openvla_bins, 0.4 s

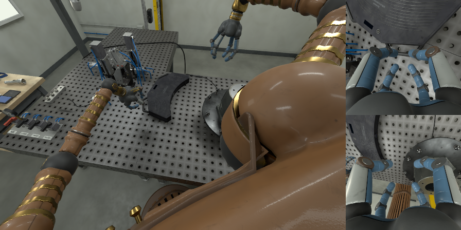R 286 -367 792, -18 72 67, 65 60 -47, 84, tips 0 -52 179, 52 0 179, 0 52 179, -52 0 179. L -249 -103 957, 32 19 93, 82 44 -37, 47, tips 0 33 179, 34 0 179, 0 -33 178, -34 0 179. Camera 845, 0 -59 -81

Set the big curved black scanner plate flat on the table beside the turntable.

124 125 129 130 132 130 111 128 128 128 128 128 128 128 128 128 128 128 128 112 131 139 127 128 119 61 128 128 128 128 128 128 128 128 128 128 128 128
